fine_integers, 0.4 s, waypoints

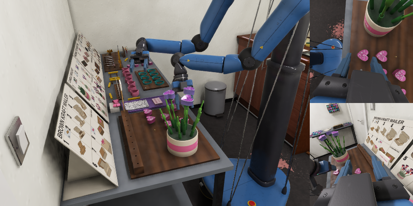R 594 -235 260, 42 86 -29, 90 -44 0, 57. L 441 -30 105, 11 49 -86, 97 -25 -2, 57. Base. Camera 899 829 660, -30 -83 -48, -93 37 -6
59357,-23501,25980,-17983,-11163,-13302,5694,44142,-2977,10500,-21769,-16728,-5697,5676,0,0,0

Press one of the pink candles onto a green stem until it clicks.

59348,-23496,25986,-17974,-11163,-13301,5694,44829,-3676,8080,-20266,-17603,-6152,5676,-6,-1,-1
